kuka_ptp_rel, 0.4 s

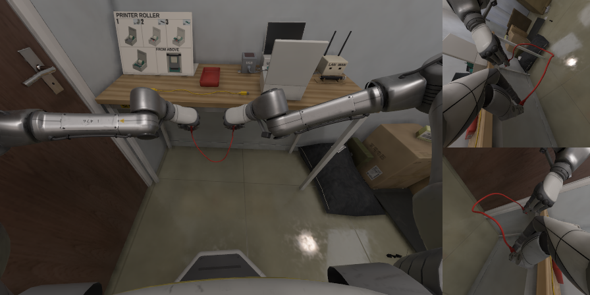R joints 89 61 -105 123 30 -29 28, 632 -83 803, 53 -8 -85, 14 99 0, 0, tips 17 39 134, 18 61 136, 7 48 68, -11 46 60. L joints 72 62 -80 123 51 -38 -1, 636 98 804, 50 5 -87, -10 100 0, 0, tips 17 -39 134, 18 -60 136, 7 -49 68, -11 -47 60. Torso joints 538. Base. Head -3 48. Camera 134 -4 1234, 66 -3 -75, -5 -100 0

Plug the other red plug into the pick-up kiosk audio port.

R: PTP_REL {A1 -1.04, A2 -0.29, A3 0.33, A4 -0.26, A5 -0.90, A6 -0.20, A7 0.16}
L: PTP_REL {A1 -0.71, A2 -0.25, A3 -0.06, A4 -0.18, A5 -0.88, A6 0.15, A7 0.15}
L: GRIP(0.4)
L: SET_thumb({thumb_x 0.0, thumb_y -0.1, thumb_z 0.3})
SET_torso({t1 35.5})
